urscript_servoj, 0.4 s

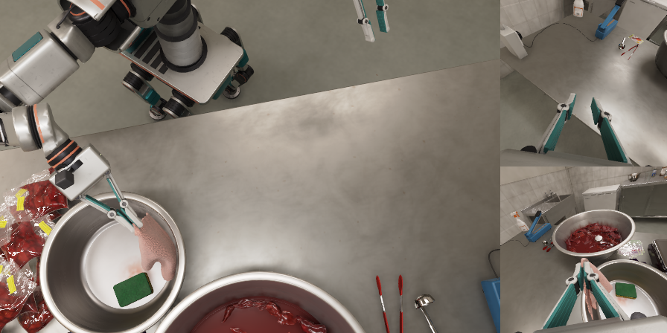R joints 113 103 -68 117 -127 89 1, 491 -640 368, 83 -19 -53, -23 -97 -1, 2. L joints 111 30 -79 97 -135 94 22, 686 92 303, 63 -22 -74, -33 -94 0, 36. Torso joints 239. Camera 748 -588 1219, -14 21 -97, 83 55 0
servoj([1.9798, 1.7960, -1.1828, 2.0497, -2.2220, 1.5571, 0.0099]) # right
rq_move(251) # right
servoj([1.9318, 0.5240, -1.3828, 1.7008, -2.3490, 1.6439, 0.3794]) # left
rq_move(191) # left
set_torso([0.239])

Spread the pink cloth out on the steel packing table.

servoj([1.9646, 1.6320, -1.1618, 2.0799, -2.2216, 1.4956, 0.1088]) # right
rq_move(255) # right
servoj([1.9338, 0.5178, -1.3833, 1.7053, -2.3520, 1.6478, 0.3884]) # left
